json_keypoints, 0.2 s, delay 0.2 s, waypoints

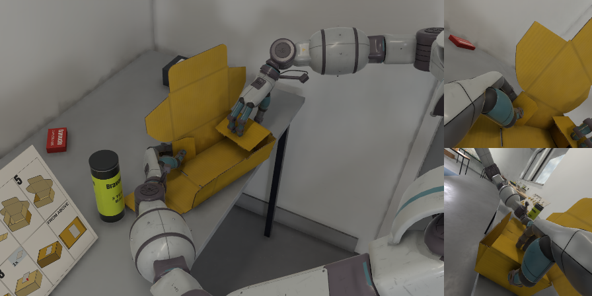R 654 -347 894, 7 22 -97, 29 93 23, 62, tips 22 18 153, 30 99 154, 5 102 154. L 797 -176 851, -23 -94 -27, -97 25 -5, 1, tips 25 -53 150, 27 -74 153, 5 -75 156. Base. Camera 204 752 1810, 33 -69 -65, -88 -47 4
{"right": {"points": [645.8, -374.0, 1010.9, 642.7, -385.5, 884.7, 666.1, -309.4, 903.7], "thumb": [21.5, 17.9, 153.3], "index": [29.8, 98.5, 154.3], "middle": [5.3, 101.9, 154.2]}, "left": {"points": [825.3, -63.9, 883.3, 787.2, -173.4, 850.7, 807.6, -178.7, 851.7], "thumb": [24.7, -52.7, 150.2], "index": [26.5, -73.6, 153.4], "middle": [5.3, -74.8, 156.2]}, "base": [0.0, 0.0, 0.000]}

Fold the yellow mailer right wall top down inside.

{"right": {"points": [648.5, -371.8, 1009.3, 644.6, -383.7, 883.4, 667.7, -309.3, 901.0], "thumb": [22.0, 18.8, 153.2], "index": [29.9, 96.1, 154.3], "middle": [5.8, 98.5, 154.2]}, "left": {"points": [827.1, -63.1, 883.8, 789.3, -172.5, 850.7, 809.0, -177.7, 851.7], "thumb": [23.7, -76.5, 138.5], "index": [28.8, -53.6, 145.3], "middle": [5.3, -74.7, 156.2]}, "base": [-0.3, -0.2, 0.000]}
